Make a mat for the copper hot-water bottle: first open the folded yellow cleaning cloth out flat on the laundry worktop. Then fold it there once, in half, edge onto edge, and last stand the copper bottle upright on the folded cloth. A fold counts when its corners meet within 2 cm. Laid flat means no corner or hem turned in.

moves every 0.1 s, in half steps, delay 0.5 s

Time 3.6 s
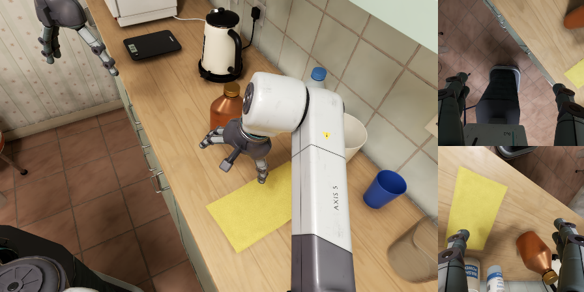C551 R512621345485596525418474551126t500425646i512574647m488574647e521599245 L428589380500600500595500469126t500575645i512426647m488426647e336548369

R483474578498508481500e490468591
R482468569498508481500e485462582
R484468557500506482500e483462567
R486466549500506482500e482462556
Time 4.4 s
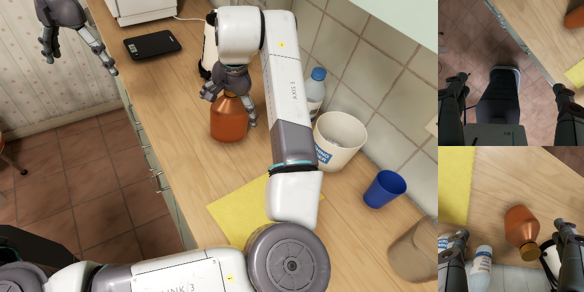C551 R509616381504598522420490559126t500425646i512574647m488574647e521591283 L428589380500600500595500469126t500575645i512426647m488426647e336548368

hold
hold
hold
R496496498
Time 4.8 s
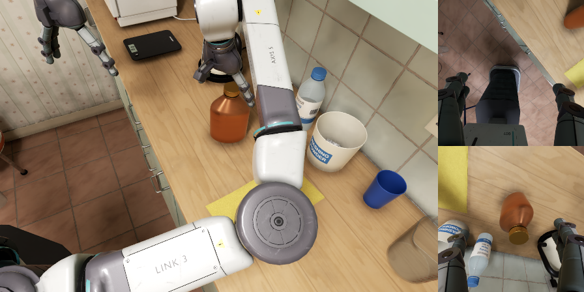C551 R508611389515597521422498562126t500425646i512574647m488574647e518586291 L428589380500600500595500469126t500575645i512426647m488426647e336548368

hold
R495494497
R493492497
hold
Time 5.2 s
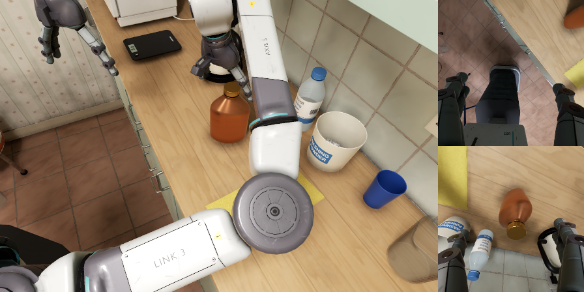C551 R508610390517596522422500563126t500425646i512574647m488574647e518586291 L428589380500600500595500469126t500575645i512426647m488426647e336548368

hold
hold
R501500507t500505500i500495500m500495500
R505504513t500510500i500490500m500490500
R509508522t500511500i500489500m500489500
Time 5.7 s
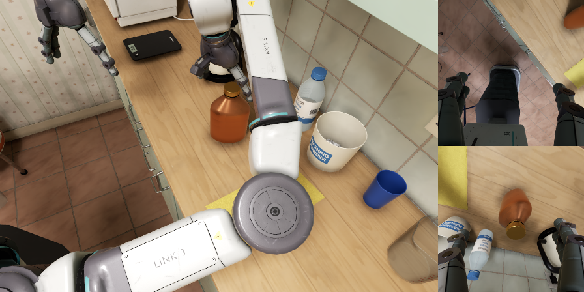C551 R507609390517596522422500563126t500425646i512574647m488574647e518585292 L428589380500600500595500469126t500575645i512426647m488426647e336548368

R511510528t500510499i500489499m500489499e490494526
R513512533t500508500i500489500m500489500
R512514530t500506500i500489500m500489500
R509520527t500505500i500488500m500488500
R509524522t500506500i500489500m500489500
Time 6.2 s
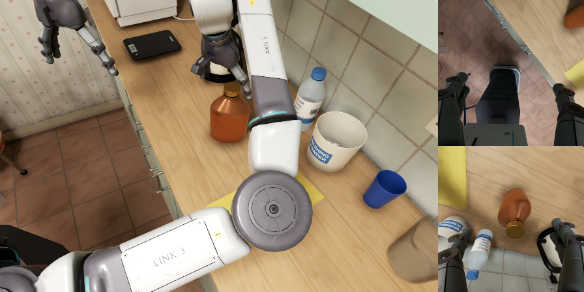C551 R508610392517596522422500563121t500430646i512568647m488568647e518585293 L428589380500600500595500469126t500575645i512426647m488426647e336548368

R507528514t500507500i500489500m500489500
R503532508t500508500i500495500m500495500
R498530504t500509500i500495500m500495500
R496524500t500509500
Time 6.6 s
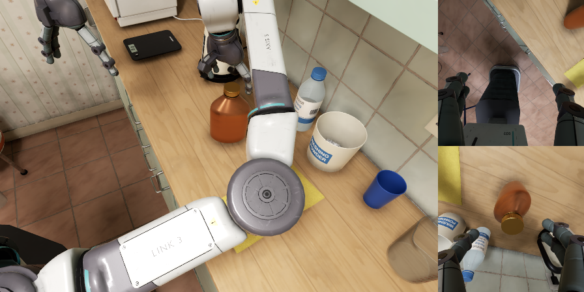C551 R511614399517596521422500563093t500442646i512552647m488552647e516585298 L428589380500600500595500469126t500575645i512426647m488426647e336548368

R496516498t500498500i500499500m500499500
R497510496t500504499i500493499m500493499
Rt500502500i500499500m500499500
R496498498t500504500
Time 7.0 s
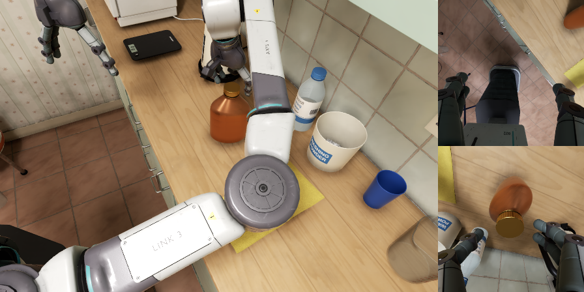C551 R513621402517596521422500563074t500451646i512542647m488542647e516588299 L428589380500600500595500469126t500575645i512426647m488426647e336548368

Rt500504500i500498500m500498500
Rt500512499i500492499m500492499
Rt500504500i500498500m500498500
Rt500505500i500495500m500495500
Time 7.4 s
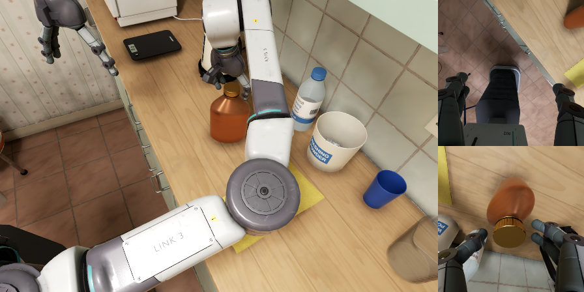C551 R513624402517596522422500563064t500456645i512537646m488537646e516589298 L428589380500600500595500469126t500575645i512426647m488426647e336548368

Rt500505500i500496500m500496500
Rt500505500
Rt500505500i500495500m500495500
Rt500499500i500496500m500496500
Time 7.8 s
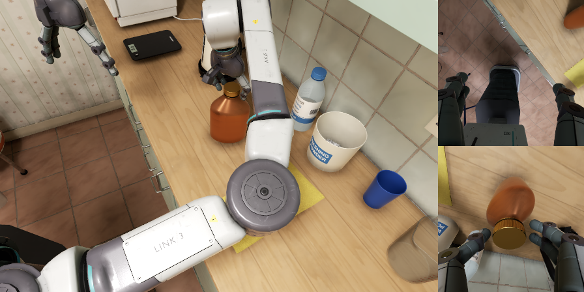C551 R513624402517596522422500563052t500464645i512533646m488533646e516589298 L428589380500600500595500469126t500575645i512426647m488426647e336548368

Ri500496500m500496500
Ri500496500m500496500
Ri500496500m500496500
Ri500496500m500496500
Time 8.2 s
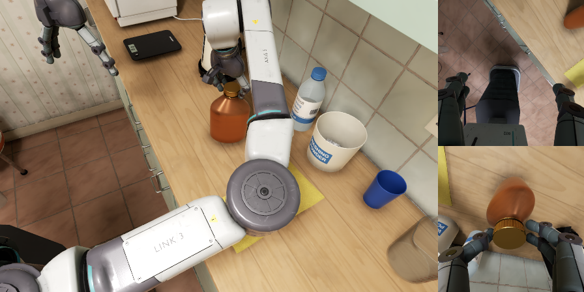C551 R513624402517596522422500563044t500468645i512530646m488530646e516589298 L428589380500600500595500469126t500575645i512426647m488426647e336548368

Ri500501500m500496500
Rm500496500
Rt500504499i500497499m500498499
Rt500514497i500489497m500492497
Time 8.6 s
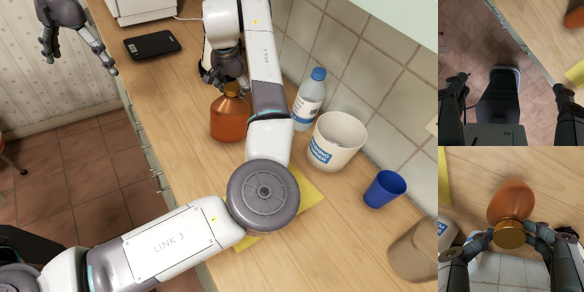C551 R513624402517596522422500563040t500467645i512524647m488523646e516589298 L428589380500600500595500469126t500575645i512426647m488426647e336548368

Rt500519495i500485496m500488496
Rt500515496i500489497m500489497
Rt500516495i500488496m500487496
Ri500488497
Rt500516496
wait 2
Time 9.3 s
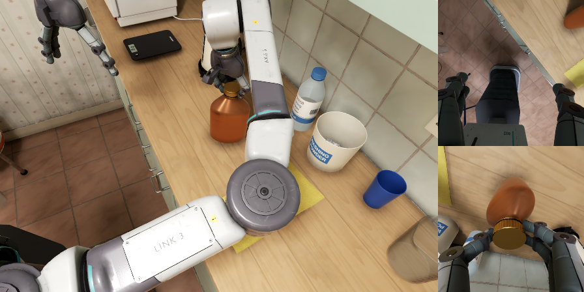C551 R513625402517596522422500563035t500470645i512523646m488521646e516589298 L428589380500600500595500469126t500575645i512426647m488426647e336548368

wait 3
R497478496
R499460493
R506448474t500517495i500487496m500487496
R514452451m500487496
R527466424498500499500t500518494i500485495m500486495
R534484410t500519494i500483494m500486495
R539496399i500482493
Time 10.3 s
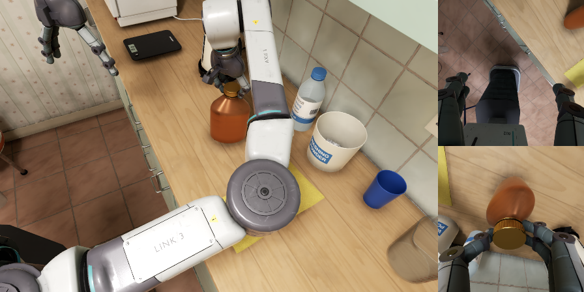C551 R513624402517596521422500563035t500470645i512522646m488521646e516589298 L428589380500600500595500469126t500575645i512426647m488426647e336548368

R539496401t500520493i500478492m500487495
R537494400m500487496
R536494402m500488496
R536494402
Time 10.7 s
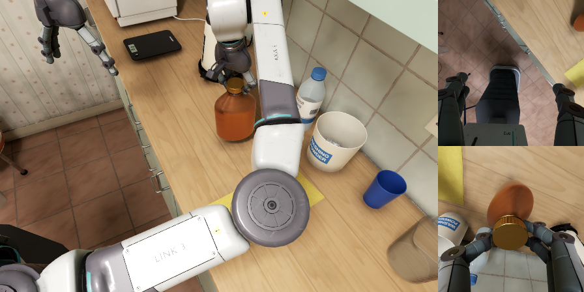C551 R517615391517596521422500563027t500474644i512522646m488516645e520588287 L428589380500600500595500469126t500575645i512426647m488426647e336548368

R536494402
R537494400
R539494399
R539496401
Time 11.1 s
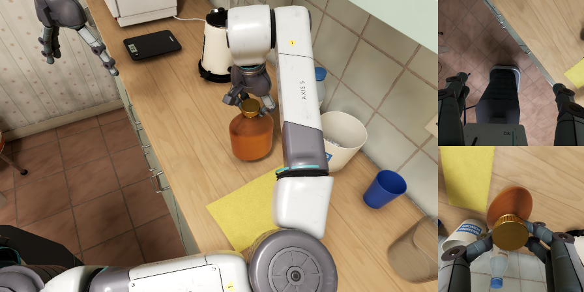C551 R526616370517596521422500563025t500475644i512521646m488514645e523592267 L428589380500600500595500469126t500575645i512426647m488426647e336548368

R537496400
R537494400
R537494400e476526431
R537494400e475530437
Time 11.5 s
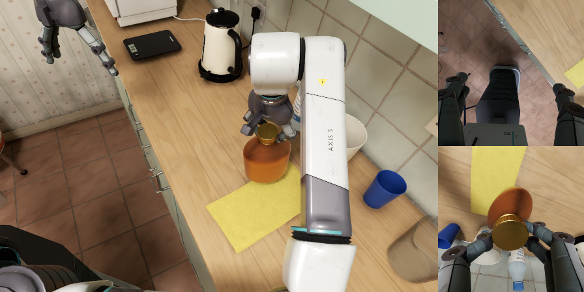C551 R533615352517596521422500563025t500475644i512521646m488513645e523596253 L428589380500600500595500469126t500575645i512426647m488426647e336548369

R539494401e473532441
R538492403
R535498404
R527514420e467506449
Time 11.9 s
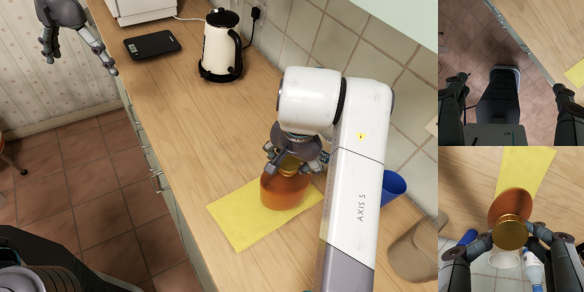C551 R543616329517596521422500563025t500475644i512521646m488513645e517602232 L428589380500600500595500469126t500575645i512426647m488426647e336548369

R520524443e469502454
R509528471e479502470
R501526489e489506486
R498518499
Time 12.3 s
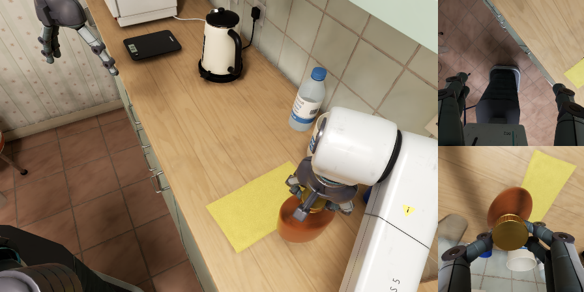C551 R551615309517596521422500563025t500475644i512521646m488513645e511608220 L428589380500600500595500469126t500575645i512426647m488426647e336548369

R496512498
Ri500477491m500490496
hold
hold
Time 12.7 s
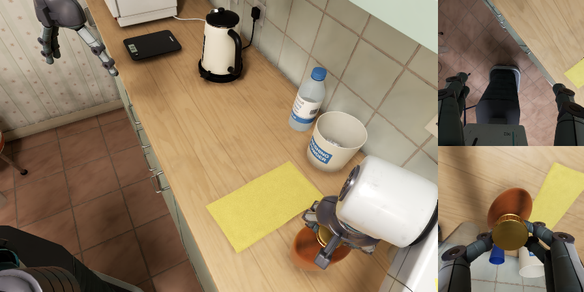C551 R555621299517596521422500563025t500475644i512521646m488513645e506608213 L428589380500600500595500469126t500575645i512426647m488426647e336548369

hold
hold
hold
R497496501
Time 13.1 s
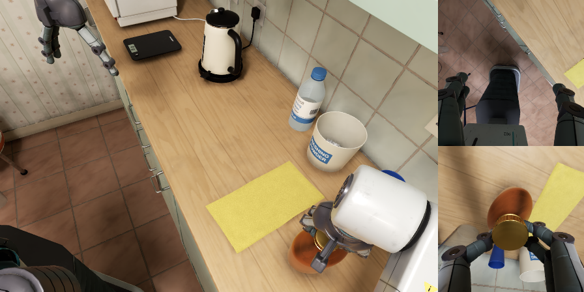C551 R555624299517596521422500563025t500475644i512521646m488513645e505609212 L428589380500600500595500469126t500575645i512426647m488426647e336548369

hold
hold
hold
R496494498498500504500
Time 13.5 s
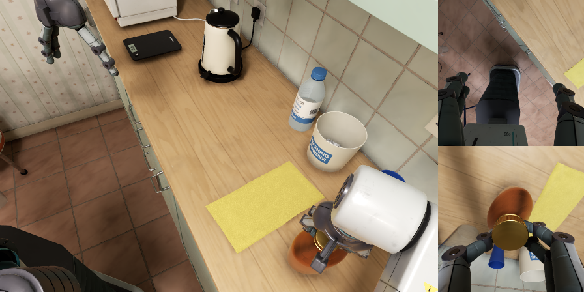C551 R555624299517596521422500563025t500475644i512521646m488513645e505609212 L428589380500600500595500469126t500575645i512426647m488426647e336548369

R496496498495500506500
R498496499490500511500
R498496499489500515500
R500498500489500515500e520478527
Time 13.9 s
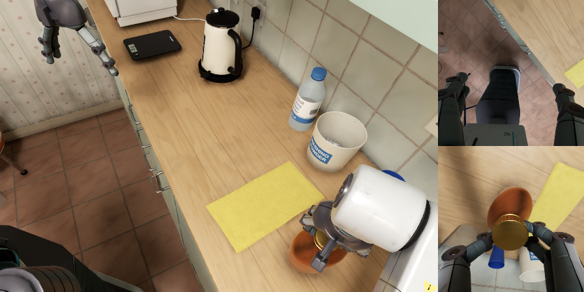C551 R555625299517596521422500563025t500475644i512521646m488513645e505609212 L428589380500600500595500469126t500575645i512426647m488426647e336548369

R498498499492500512500
R496502498494500508500
R496506498
Rm500492497
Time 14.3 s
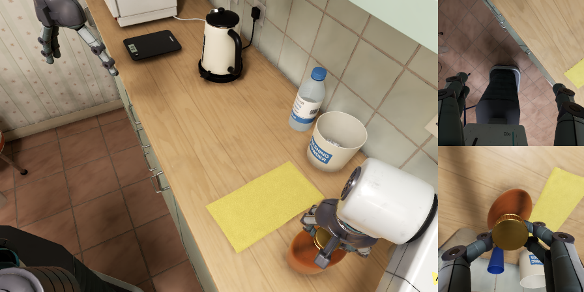C551 R555625299510598515422498563025t500475644i512521646m488512645e508606215 L428589380500600500595500469126t500575645i512426647m488426647e336548369

hold
hold
Rt500515496i500482494m500495499e500490500
R496500498t500505499i500494499m500498500
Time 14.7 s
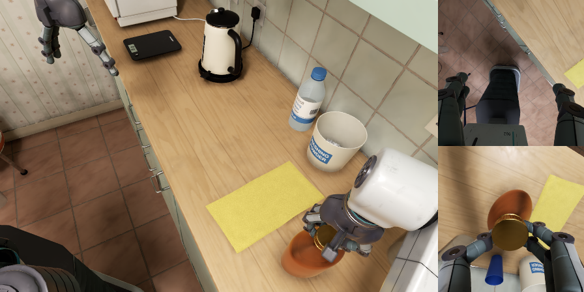C551 R555625299504599511422496563024t500475644i512521646m488512644e510604218 L428589380500600500595500469126t500575645i512426647m488426647e336548369

Rt500499500i500501500m500501500
Rt500499500i500501500
Rt500499500i500501500m500502500
Rt500498500i500502500m500503500
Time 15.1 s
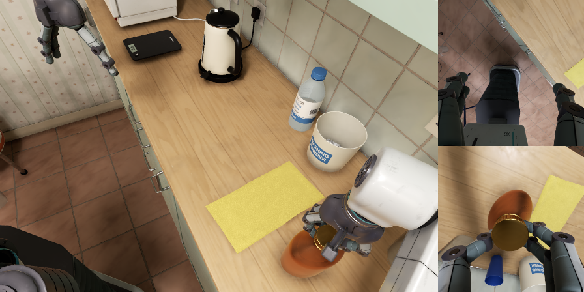C551 R555625299503599511422496563024t500475644i512521646m488512644e510604218 L428589380500600500595500469126t500575645i512426647m488426647e336548369

Rt500494500i500507500m500508500
R496494498t500486501i500513500m500520501
R496484498t500485501i500514500m500521502
R498470499t500490501m500518501e506484510
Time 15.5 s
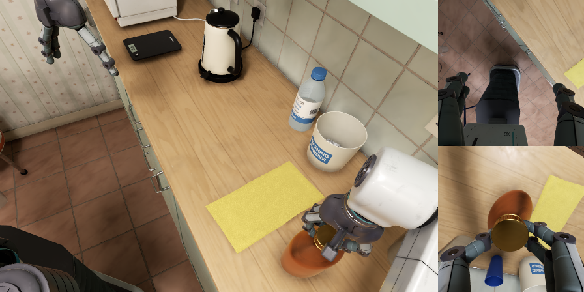C551 R555626299503599510422496563028t500473644i512523646m488513645e510603218 L428589380500600500595500469126t500575645i512426647m488426647e336548369

R498448499t500497500m500510500e506472510
R496434498t500502500e511470519
R496450498m500501500e508480515
hold
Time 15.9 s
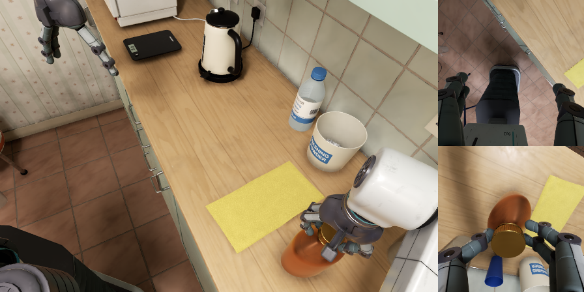C551 R555625299503599510422496563054t500461645i512534646m488530646e510603218 L428589380500600500595500469126t500575645i512426647m488426647e336548369

hold
hold
hold
hold
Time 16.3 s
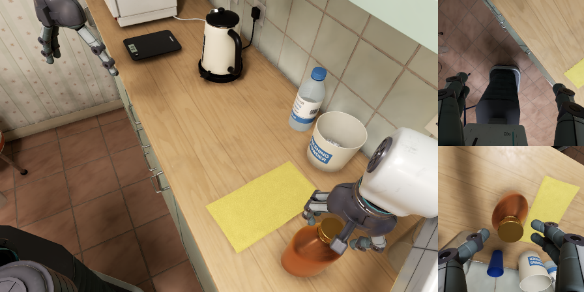C551 R555615299503599511422496563064t500458645i512539646m488539646e511599219 L428589380500600500595500469126t500575645i512426647m488426647e336548369

hold
R483494527497506501500t500503500i500497500m500497500e512490521
R468492558496512503500t500509500i500491500m500491500e524488543
R456494583495516502500t500512500i500488500m500488500
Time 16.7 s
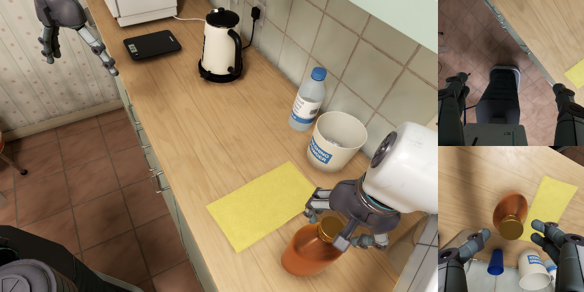C551 R555615299503599511422496563062t500459645i512539646m488539646e511598220 L428589380500600500595500469126t500575645i512426647m488426647e336548369

R452498595495518502500t500512500i500488500m500488500
R451508598495518502500t500512500i500489500m500488500
R452518595496518503500t500512500i500489500m500488500
R452530590496518503500t500503500i500498500m500498500
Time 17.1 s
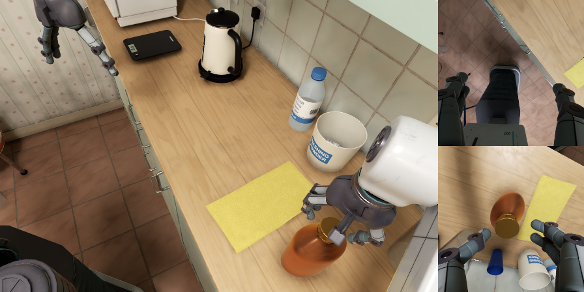C551 R552614305503600509425496566056t500462645i512536646m488536646e513596223 L428588380500600500595500469126t500575645i512426647m488426647e336548369

R453540588496518503500t500510497i500492498m500492498
R455544589496516503500t500503500i500497500m500497500
R456544588496516503500t500506498i500496499m500495499
R465534570496514503500t500513495i500490497m500490497
